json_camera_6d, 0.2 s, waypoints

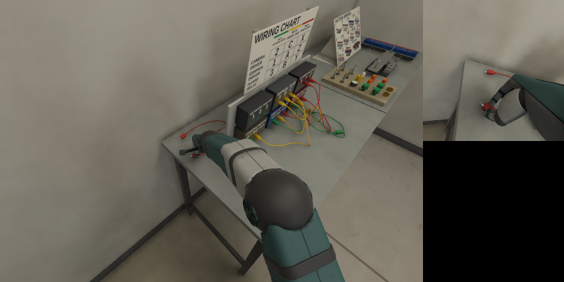R -69 56 853, -17 66 73, -14 -75 65, 0, tips 16 35 124, 16 56 124, 7 45 63. Base. Head 53 49. Camera 698, 0 -66 -75
{"arm": {"position": [-0.069, 0.056, 0.853], "rotation": [-0.977, -0.008, -0.214, -0.136, -0.747, 0.651], "gripper": 0.000, "thumb": [0.016, 0.035, 0.124], "index": [0.016, 0.056, 0.124], "middle": [0.007, 0.045, 0.063]}, "base": [0.000, 0.000, 0.000], "head": [0.918, 0.849]}

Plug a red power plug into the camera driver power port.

{"arm": {"position": [-0.066, 0.058, 0.850], "rotation": [-0.969, -0.137, -0.203, -0.031, -0.752, 0.658], "gripper": 0.000, "thumb": [0.017, 0.039, 0.122], "index": [0.017, 0.051, 0.123], "middle": [0.007, 0.045, 0.063]}, "base": [0.000, 0.000, 0.000], "head": [0.918, 0.849]}
